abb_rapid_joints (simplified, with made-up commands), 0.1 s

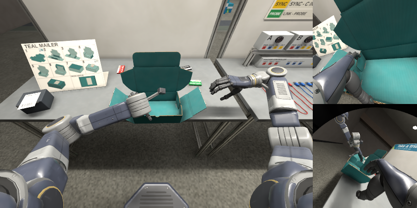R joints 47 70 -45 36 117 -114 -90, 522 -310 997, 0 60 -80, -2 80 60, 69, tips 14 5 124, 21 89 126, 4 89 125, -13 90 122, -27 91 108. L joints 25 62 -80 109 21 -105 100, 494 69 928, 18 -16 -97, -85 -51 -7, 96, tips 15 36 106, 21 -129 107, 4 -130 108, -13 -131 104, -31 -125 84. Torso joints 541. Base. Head 0 49. Camera 111 -2 1399, 66 0 -75, 0 -100 0
T_ROB_R: MoveAbsJ [47.1,70.4,-45.3,36.0,117.4,-114.0,-90.3], v10, fine, tool0;
T_ROB_R: g_MoveTo 68.7;
T_ROB_R: Set_thumb [14.4,5.0,124.1];
T_ROB_R: Set_index [21.1,88.6,125.6];
T_ROB_R: Set_middle [3.7,88.9,125.2];
T_ROB_R: Set_ring [-12.7,89.5,121.8];
T_ROB_R: Set_little [-27.2,91.1,108.5];
T_ROB_L: MoveAbsJ [24.6,62.5,-79.6,109.4,21.3,-105.5,99.9], v10, fine, tool0;
T_ROB_L: g_MoveTo 96.0;
T_ROB_L: Set_thumb [14.7,36.3,106.3];
T_ROB_L: Set_index [20.8,-129.5,107.3];
T_ROB_L: Set_middle [4.2,-130.1,108.0];
T_ROB_L: Set_ring [-12.6,-130.7,104.3];
T_ROB_L: Set_little [-30.7,-124.8,83.6];
Set_torso [540.8];
Set_base [0.0,0.0,0.0];
Set_head [0.1,48.7];

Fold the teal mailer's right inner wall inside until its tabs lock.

T_ROB_R: MoveAbsJ [45.8,65.9,-45.6,34.5,114.7,-112.4,-95.3], v300, fine, tool0;
T_ROB_R: g_MoveTo 68.9;
T_ROB_R: Set_thumb [14.6,4.8,124.0];
T_ROB_R: Set_index [21.1,88.8,125.6];
T_ROB_R: Set_middle [3.8,89.1,125.3];
T_ROB_R: Set_ring [-12.7,89.3,121.8];
T_ROB_R: Set_little [-27.1,91.3,108.9];
T_ROB_L: MoveAbsJ [24.6,62.3,-79.6,108.9,21.4,-105.2,100.0], v20, fine, tool0;
T_ROB_L: Set_thumb [15.6,34.6,106.9];
T_ROB_L: Set_middle [3.9,-127.9,109.3];
T_ROB_L: Set_ring [-12.3,-130.8,105.1];
T_ROB_L: Set_little [-30.6,-124.8,84.5];
Set_head [0.0,48.7];
